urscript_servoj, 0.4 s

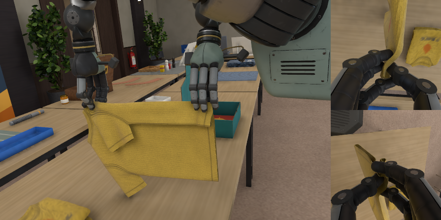R joints 101 4 -81 131 -67 3 117, 242 143 307, -10 41 -91, -22 88 42, 0, tips 0 -12 143, 23 -11 139, 0 6 148, -23 -8 143. L joints 125 34 -124 99 -72 25 75, 560 226 305, 3 0 -100, -24 97 -1, 1, tips 0 9 144, 23 1 144, 0 -9 148, -23 13 139. Torso joints 775. Base. Camera -31 655 480, 58 -76 -30, -80 -59 -9
servoj([1.7608, 0.0710, -1.4173, 2.2803, -1.1760, 0.0594, 2.0395]) # right
rq_move(255) # right
set_thumb([0.000, -0.012, 0.143]) # right
set_index([0.023, -0.011, 0.139]) # right
set_middle([0.000, 0.006, 0.148]) # right
set_ring([-0.023, -0.008, 0.143]) # right
servoj([2.1869, 0.5952, -2.1704, 1.7264, -1.2515, 0.4277, 1.3011]) # left
rq_move(254) # left
set_thumb([0.000, 0.009, 0.144]) # left
set_index([0.023, 0.001, 0.144]) # left
set_middle([0.000, -0.009, 0.148]) # left
set_ring([-0.023, 0.013, 0.139]) # left
set_torso([0.775])
set_base([0.000, 0.000, 0.0000])

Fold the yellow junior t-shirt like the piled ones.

servoj([1.7020, 0.1597, -1.4708, 2.3490, -1.1671, 0.0028, 1.9871]) # right
set_thumb([0.000, 0.011, 0.130]) # right
set_middle([0.000, -0.016, 0.138]) # right
set_ring([-0.023, -0.016, 0.138]) # right
servoj([2.1193, 0.5349, -2.1447, 1.7195, -1.2119, 0.3645, 1.3722]) # left
rq_move(255) # left
set_thumb([0.000, -0.017, 0.127]) # left
set_index([0.023, 0.012, 0.138]) # left
set_middle([0.000, 0.013, 0.138]) # left
set_base([0.000, 0.000, -0.0001])
